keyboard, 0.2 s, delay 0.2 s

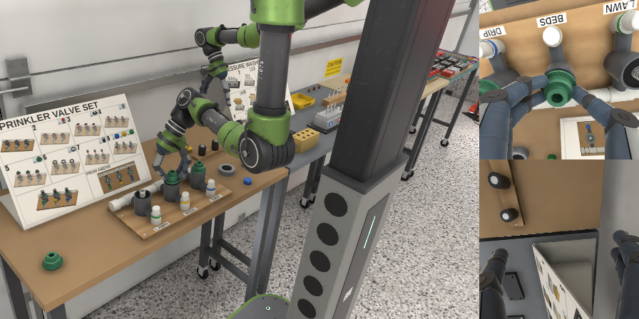R -32 621 1550, 0 100 0, -73 0 68, 126, tips 0 -75 146, 12 74 147, -12 74 147. L -136 689 1051, 4 100 2, -84 4 -54, 28, tips 0 23 145, 12 -22 146, -12 -23 146. Camera 792, 5 50 86, 99 -11 0

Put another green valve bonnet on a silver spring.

L> f2 x15
